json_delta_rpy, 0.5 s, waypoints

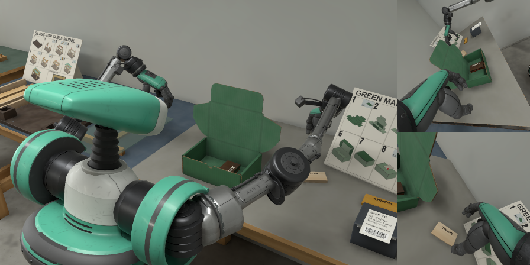R 747 -275 972, -1 1 -100, 84 54 0, 80, tips 15 -1 124, 24 95 125, 7 94 125, -10 40 66, -21 39 59. L 575 248 1025, 2 -6 -100, -36 93 -7, 41, tips 15 -18 124, 24 -75 125, 7 -75 126, -10 -40 66, -22 -39 60. Base. Camera -417 -610 1629, 72 50 -48, 56 -83 -2

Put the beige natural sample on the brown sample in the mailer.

{"right": {"position": {"x": 13.2, "y": -1.0, "z": -81.5}, "rotation": {"roll": -0.7, "pitch": 0.0, "yaw": -3.0}, "index": {"index_x": 0.0, "index_y": 0.2, "index_z": 0.0}, "middle": {"middle_x": 0.0, "middle_y": 0.2, "middle_z": 0.0}, "ring": {"ring_x": -0.1, "ring_y": 0.1, "ring_z": -0.4}, "little": {"little_x": 0.2, "little_y": 0.0, "little_z": 0.1}}, "left": {"position": {"x": 0.3, "y": 0.2, "z": -81.9}, "rotation": {"roll": -0.1, "pitch": 0.5, "yaw": 0.0}, "grip": 0.44, "thumb": {"thumb_x": 0.1, "thumb_y": 0.3, "thumb_z": 0.0}, "index": {"index_x": 0.0, "index_y": -0.1, "index_z": 0.0}, "middle": {"middle_x": 0.0, "middle_y": -0.4, "middle_z": 0.0}, "ring": {"ring_x": -0.1, "ring_y": -0.6, "ring_z": -0.2}, "little": {"little_x": 0.4, "little_y": 0.7, "little_z": -0.6}}}
